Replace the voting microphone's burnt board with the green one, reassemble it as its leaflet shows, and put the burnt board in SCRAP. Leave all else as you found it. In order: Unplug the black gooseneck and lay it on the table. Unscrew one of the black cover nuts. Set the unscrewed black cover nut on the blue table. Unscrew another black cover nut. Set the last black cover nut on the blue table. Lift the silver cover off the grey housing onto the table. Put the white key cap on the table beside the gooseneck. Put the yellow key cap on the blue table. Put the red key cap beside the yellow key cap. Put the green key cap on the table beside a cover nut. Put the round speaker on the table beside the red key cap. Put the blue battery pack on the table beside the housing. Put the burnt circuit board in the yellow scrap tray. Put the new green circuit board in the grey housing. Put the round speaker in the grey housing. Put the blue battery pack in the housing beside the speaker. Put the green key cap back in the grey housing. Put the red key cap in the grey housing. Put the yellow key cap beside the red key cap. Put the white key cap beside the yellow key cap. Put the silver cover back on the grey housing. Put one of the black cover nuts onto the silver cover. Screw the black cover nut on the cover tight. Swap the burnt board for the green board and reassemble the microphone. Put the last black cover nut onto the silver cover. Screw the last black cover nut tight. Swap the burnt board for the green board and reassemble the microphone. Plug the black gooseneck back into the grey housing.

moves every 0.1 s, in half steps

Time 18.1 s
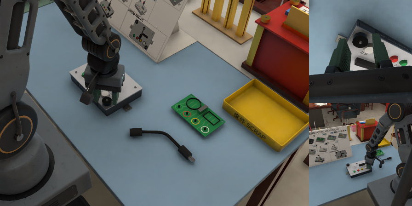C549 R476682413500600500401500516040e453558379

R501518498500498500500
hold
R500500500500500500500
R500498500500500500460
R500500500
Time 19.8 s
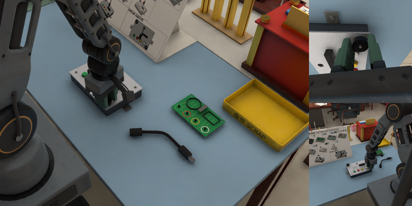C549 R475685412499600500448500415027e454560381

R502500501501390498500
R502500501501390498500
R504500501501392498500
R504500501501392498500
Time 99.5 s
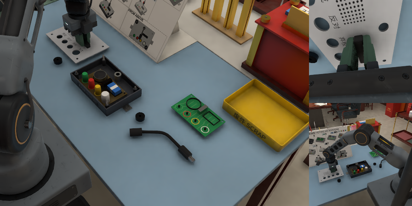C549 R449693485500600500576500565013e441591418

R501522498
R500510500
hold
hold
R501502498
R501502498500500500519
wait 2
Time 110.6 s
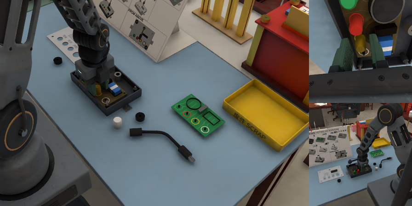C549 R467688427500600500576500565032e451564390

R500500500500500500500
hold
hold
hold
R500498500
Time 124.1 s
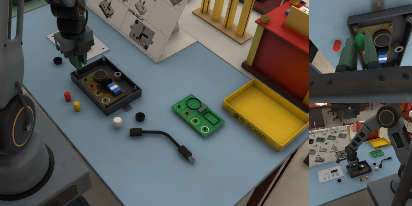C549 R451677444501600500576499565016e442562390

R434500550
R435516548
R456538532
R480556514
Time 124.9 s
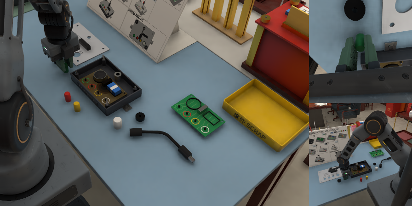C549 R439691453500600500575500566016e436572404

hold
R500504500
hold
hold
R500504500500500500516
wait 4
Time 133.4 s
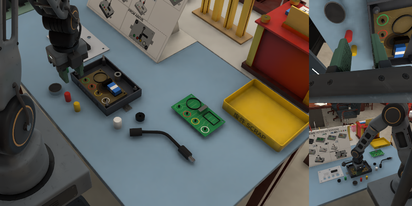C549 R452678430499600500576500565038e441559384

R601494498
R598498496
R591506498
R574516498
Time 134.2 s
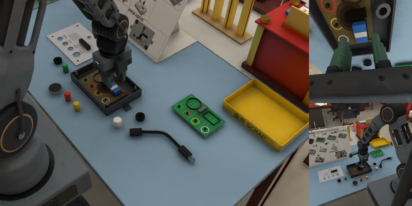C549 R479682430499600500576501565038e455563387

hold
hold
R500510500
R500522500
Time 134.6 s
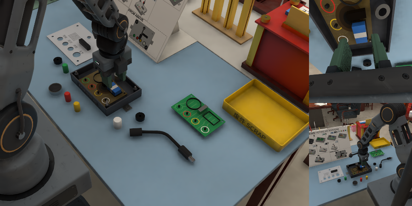C549 R479682430500600500576500565038e455563388

R499532502
R499534502
R500530500
R500524500
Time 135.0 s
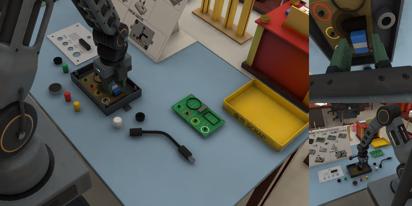C549 R479689430500600500576500565038e458567392

R500514500
hold
hold
R501500498500500500463
hold
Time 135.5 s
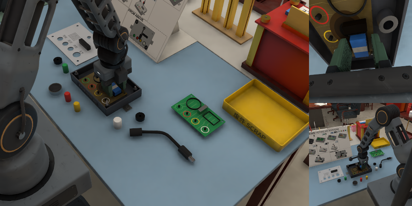C549 R479691430500600500576500565038e458568393

R500500500
hold
hold
hold
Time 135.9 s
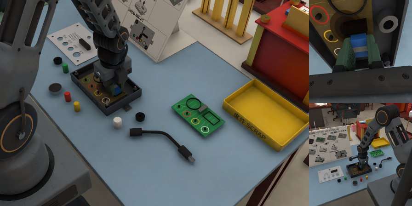C549 R479691430500600500576500565023e458568393

R500498500
R500488500
R500476500
R500468500
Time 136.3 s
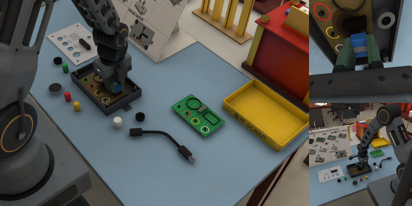C549 R479688430500600500576500565023e457567392

R500470500
R500482500
hold
hold
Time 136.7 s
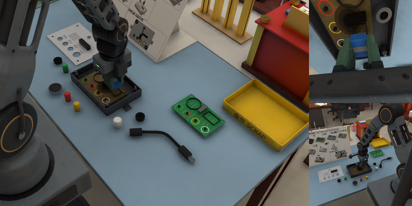C549 R479685430500600500576500565023e456565389

R509486505
R523476513
R546478526
R569488539501500498500
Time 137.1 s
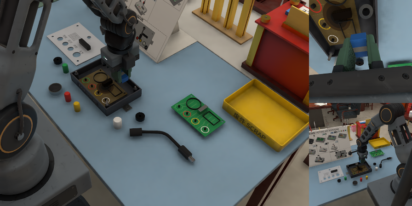C549 R487680434500600500576500565023e457565389

R580500548
R578512547
R561532536
R541550522
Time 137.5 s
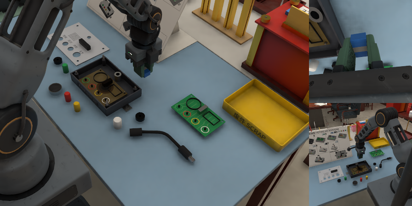C549 R502685443500600500576500565023e466573395

R519554512
R505546504
R498532499
R499522497
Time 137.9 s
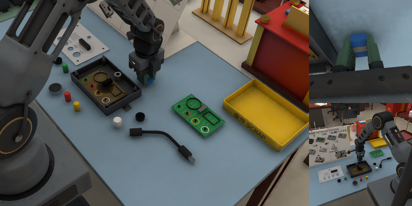C549 R503694444501600500576499565023e470580399

hold
R500502500
hold
hold
R500504500500500500514
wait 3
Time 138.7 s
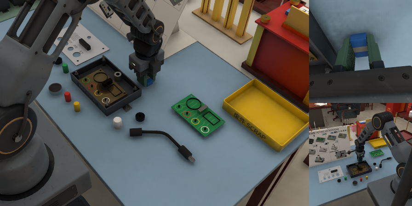C549 R503695444501600500576499565029e470581400

hold
hold
R500490500
R500472500
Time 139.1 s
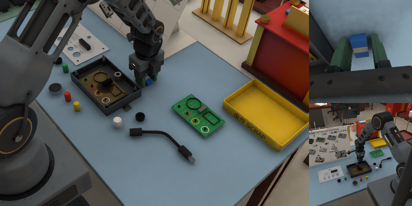C549 R503694444501600500576499565037e470580400

R494454498500506500500
R486440497500520500500
R471444493500542500491
R455460489500568500500
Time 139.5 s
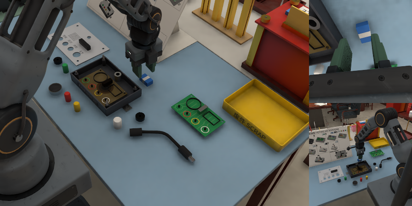C549 R500683443501600501586499551037e465573395

R444474485499584502500
R440482484499590502500
R439488485501590503500
R439494485501590503500
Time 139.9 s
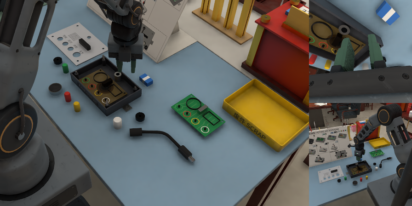C549 R487679440501600500599499488028e458566391

R442498484499588502500
R446502486500584500500
R455508489500570500500
R469518492499548502500
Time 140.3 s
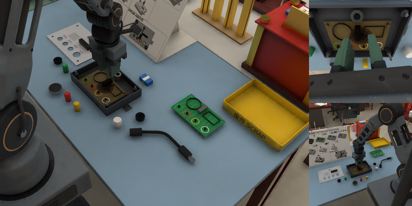C549 R475679437501600500574499433028e452563389

R482518495501526503500
hold
R498502499500502500500
hold
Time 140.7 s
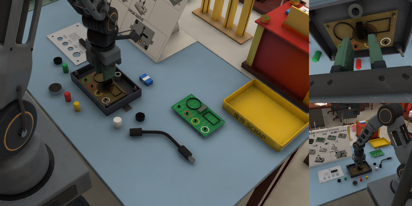C549 R473681436500600500565500424028e452564390

hold
hold
R502502501504500495500
R504506501508500490500
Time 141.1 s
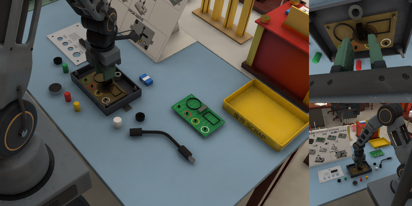C549 R473682436502600501565500424028e452564390

R504508501512500485500
R504512501516500480500
R504518501516500480500
R503524503515500484500
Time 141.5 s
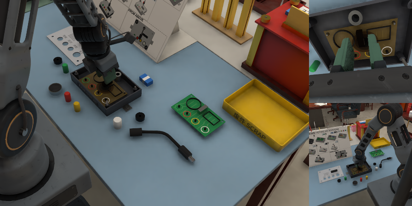C549 R474685437516598513565499424028e450563390

R501530503510500491500
R498530499
R500518500
hold
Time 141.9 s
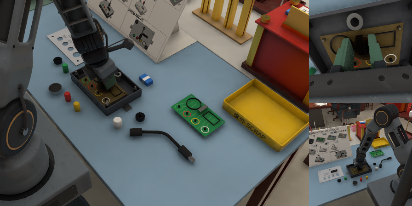C549 R474690437518597516565500424028e451566394

R500500500
R500500500500500500472
hold
hold
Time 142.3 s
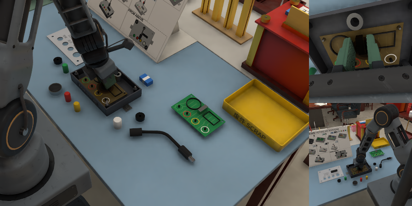C549 R474690437518597516565500424019e451566394

hold
hold
hold
R500498500
R500486500
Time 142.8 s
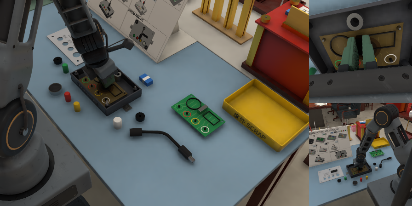C549 R474690437518597516565500424011e451566394

R500472500
R500466500
R502468501
R500480500
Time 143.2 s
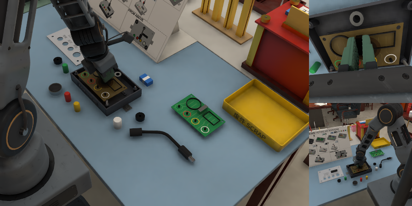C549 R474685437518597516565500424011e449563389

R500492500
hold
hold
R514490497
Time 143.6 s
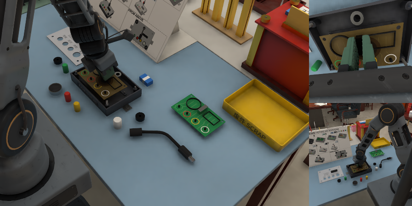C549 R474683437518597516565500424011e449562389

R532480495
R557478490
R577484484
R588488482
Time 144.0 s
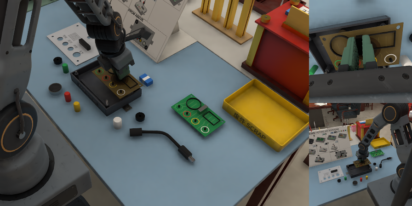C549 R488679434518597516565500424011e453561385

R594490482
R597494481
R600496480
R601496481
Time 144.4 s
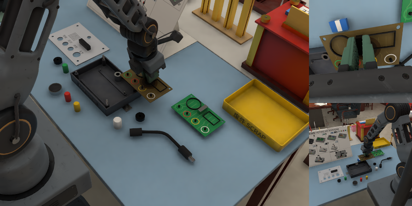C549 R509677430518597516565501424011e462564383

R603496482501500498500
R604498480
R605500478
R604500480
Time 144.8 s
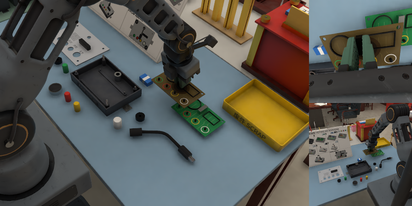C549 R532677426518597516565501424011e473569381

R606500480
R604502480
R601502481
R599502482
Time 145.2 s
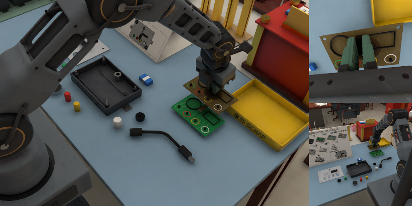C549 R555677422518597516565501424011e485578380

R599504482501500498500
R597506481
R593508482
R587510484
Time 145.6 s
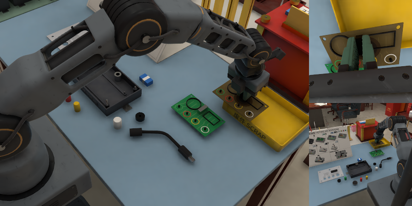C549 R576679418518597517565501424011e496591379

R583514484
R563518487
R539520493
R518512498
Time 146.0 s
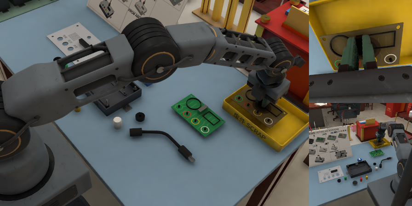C549 R588683415518597517565501424011e504607378

hold
hold
hold
R502516501
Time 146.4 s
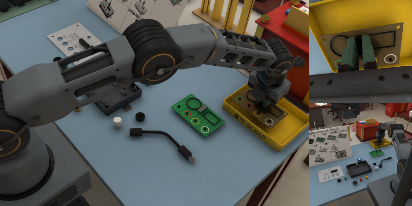C549 R588683415519597517565500424011e504608378

R502532501
R500538500
R502534501
R500528500
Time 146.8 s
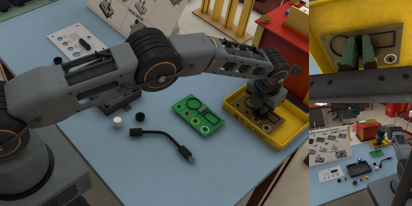C549 R589691416519597517565501424011e505614378

R500520500
hold
R500504500
hold
hold
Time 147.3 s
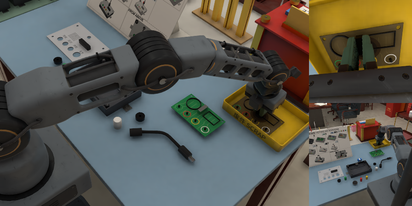C549 R589692415518597516565500424011e505615378

R500502500
R500502500501500498517
hold
hold
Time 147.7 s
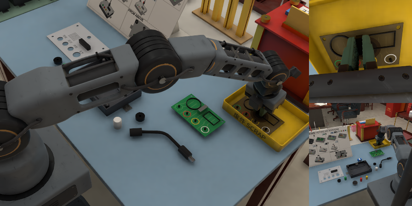C549 R589692415519597517565500424015e505615378

hold
R500500500
hold
R500498500
R500484500
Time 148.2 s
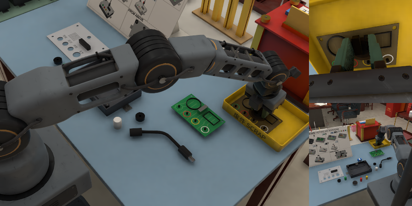C549 R589692415519597517565500424028e505615378

R500468500
R492452499499500502500
R477444498499500504500
R449454498495500507500
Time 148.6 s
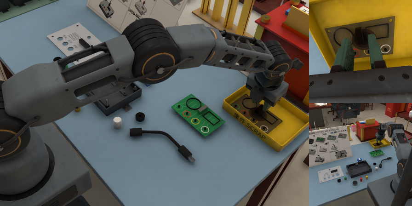C549 R586683415518597516565501424028e503606378

R424472497492500510500
R410486496489500511500
R404494493489500513500
R401500495489500513500
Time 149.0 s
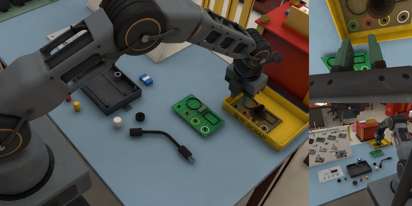C549 R568679414511599509565500424028e495589378

R403504495489500513500
R409512493489500513500
R421520494491500512500
R445524498493500508500
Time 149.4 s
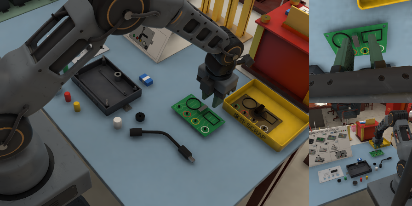C549 R548681413502600502565500424028e488580380

R468526499496500505500
R487518499
R496506499499500502500
R500500500
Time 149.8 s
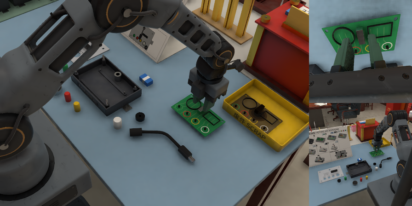C549 R544685413500600500565500424028e487581381

hold
R500502500
R498514499
R499526497
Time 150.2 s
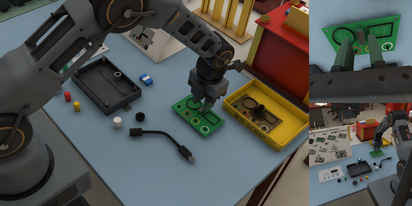C549 R544685413500600500565500424028e488581381

R501530498
R501526498
R498516499
hold
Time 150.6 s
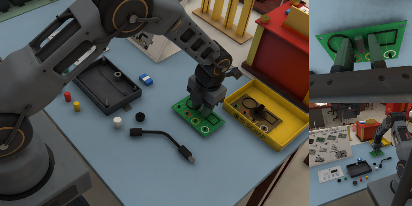C549 R544691412500600500565500424028e490584382

R500500500
R500500500500500500472
hold
hold
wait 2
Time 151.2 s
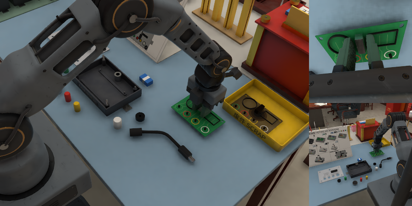C549 R544691412500600500565500424023e490584382

hold
hold
hold
R500496500
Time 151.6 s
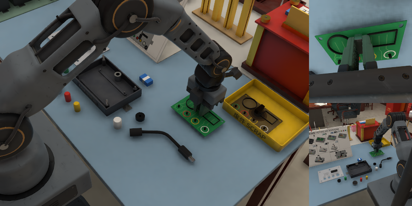C549 R544691412500600500565500424011e490584382

R500482500
R497464501
R481450506
R461448513
